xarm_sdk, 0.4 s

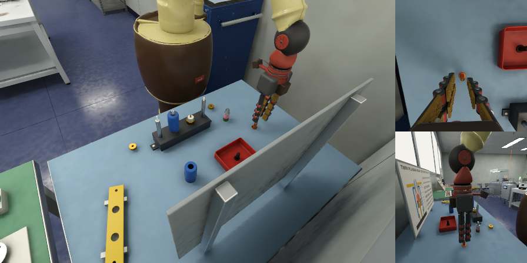R 581 -55 886, 0 0 -100, -13 -99 0, 26. Camera 785 -570 1377, -46 45 -76, 67 74 4
arm.set_servo_cartesian([581.2, -54.9, 886.4, 179.8, 0.0, -7.4])
arm.set_gripper_position(168)

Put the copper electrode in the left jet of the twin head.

arm.set_servo_cartesian([579.4, -58.2, 869.4, 179.9, 0.1, -7.4])
